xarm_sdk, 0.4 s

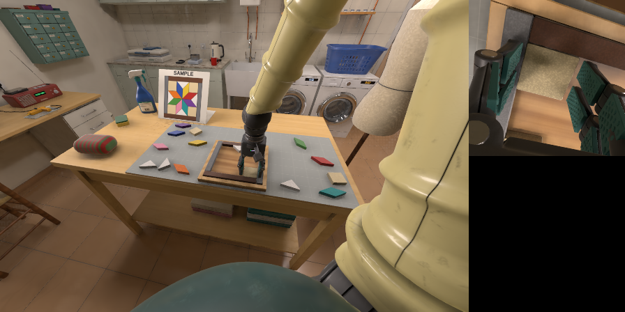R 500 -254 916, 0 1 -100, 55 84 0, 60. Base. Head -22 41. Camera 128 -32 1361, 70 -28 -66, -38 -93 0
arm.set_servo_cartesian([500.0, -254.2, 915.8, 179.7, -0.2, 146.8])
arm.set_gripper_position(455)
base.move(0.0, 0.0, 0.0)
head.move(-22.2, 41.3)

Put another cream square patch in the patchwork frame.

arm.set_servo_cartesian([497.3, -258.6, 934.6, 179.7, -0.2, 146.9])
arm.set_gripper_position(485)
base.move(0.2, 0.0, 0.0)
